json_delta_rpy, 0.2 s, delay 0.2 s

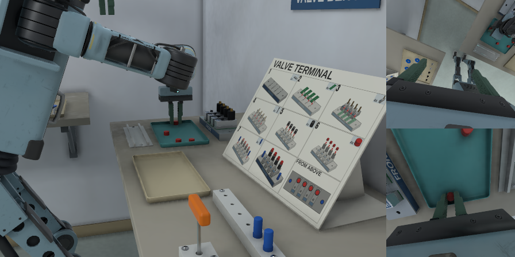R 487 35 21, 0 0 -100, -97 22 0, 17. L 330 279 391, 0 0 -100, 0 -100 0, 110. Base. Camera -52 -1196 381, 42 86 -28, 90 -44 -1

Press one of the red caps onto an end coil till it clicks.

{"right": {"position": {"x": 11.1, "y": -5.1, "z": 38.5}, "rotation": {"roll": 0.0, "pitch": -0.1, "yaw": 4.0}, "grip": 0.08}}
